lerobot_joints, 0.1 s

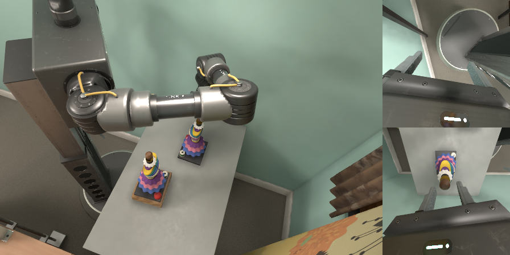R joints 97 18 -112 112 -70 -1 116, 457 -131 1093, 0 0 -100, -92 40 0, 50. L joints -43 4 -15 79 -2 -17 131, 45 164 669, 30 -22 -93, -86 -48 -16, 110. Torso joints 941. Base. Camera 147 -684 1967, 24 48 -84, 95 -31 9
{"right_j1.pos": 97.1, "right_j2.pos": 18.0, "right_j3.pos": -111.5, "right_j4.pos": 112.0, "right_j5.pos": -69.6, "right_j6.pos": -0.8, "right_j7.pos": 115.9, "right_grip.pos": 45, "left_j1.pos": -42.7, "left_j2.pos": 4.2, "left_j3.pos": -14.7, "left_j4.pos": 79.1, "left_j5.pos": -1.6, "left_j6.pos": -16.9, "left_j7.pos": 130.5, "left_grip.pos": 100, "t1.pos": 940.9, "forward.pos": 0.0, "left.pos": 0.0, "turn_left.pos": 0.0}

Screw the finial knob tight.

{"right_j1.pos": 102.4, "right_j2.pos": 14.8, "right_j3.pos": -111.6, "right_j4.pos": 120.2, "right_j5.pos": -68.3, "right_j6.pos": 1.3, "right_j7.pos": 126.7, "right_grip.pos": 53, "left_j1.pos": -42.8, "left_j2.pos": 4.3, "left_j3.pos": -14.7, "left_j4.pos": 79.4, "left_j5.pos": -1.7, "left_j6.pos": -17.0, "left_j7.pos": 130.6, "left_grip.pos": 100, "t1.pos": 939.5, "forward.pos": 0.0, "left.pos": 0.0, "turn_left.pos": 0.0}
